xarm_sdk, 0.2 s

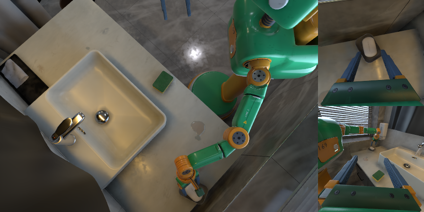R 347 -89 305, -14 97 -18, 99 14 -2, 80. L 293 578 105, -21 45 -87, 79 60 12, 60. Camera 414 422 1109, 1 -19 -98, -100 1 -1
right.set_servo_cartesian([346.8, -88.7, 304.9, -173.8, -79.8, 92.0])
right.set_gripper_position(850)
left.set_servo_cartesian([293.0, 578.4, 105.5, 172.0, -28.8, 130.8])
left.set_gripper_position(632)

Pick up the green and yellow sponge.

right.set_servo_cartesian([346.8, -88.6, 304.9, -174.2, -79.9, 92.4])
left.set_servo_cartesian([292.2, 577.6, 105.8, 172.0, -28.7, 130.8])
